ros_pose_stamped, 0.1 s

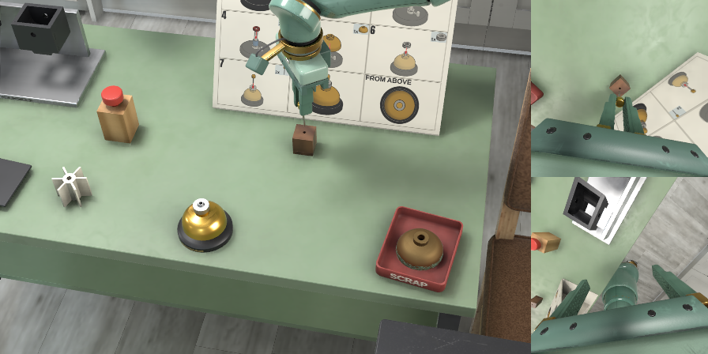R 469 -105 254, 0 0 -100, 0 -100 0, 110. L 309 375 112, 0 0 -100, -18 -98 0, 14. Base. Camera 852 1260 1114, -30 -58 -75, -85 52 -6
right_pose: {position: {x: 0.4690, y: -0.1048, z: 0.2542}, orientation: {x: 1.000, y: 0.000, z: -0.001, w: 0.000}}
right_gripper: {position: 0.1100}
left_pose: {position: {x: 0.3094, y: 0.3753, z: 0.1119}, orientation: {x: -0.996, y: 0.090, z: 0.000, w: 0.000}}
left_gripper: {position: 0.0137}
base: {forward: 0.0000, left: 0.0000, turn_left: 0.000}

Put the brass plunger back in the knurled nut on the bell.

right_pose: {position: {x: 0.4689, y: -0.1049, z: 0.2542}, orientation: {x: 1.000, y: 0.000, z: 0.000, w: 0.000}}
left_pose: {position: {x: 0.3108, y: 0.3755, z: 0.1194}, orientation: {x: -0.996, y: 0.090, z: -0.001, w: 0.000}}
left_gripper: {position: 0.0109}
base: {forward: 0.0000, left: 0.0001, turn_left: 0.000}
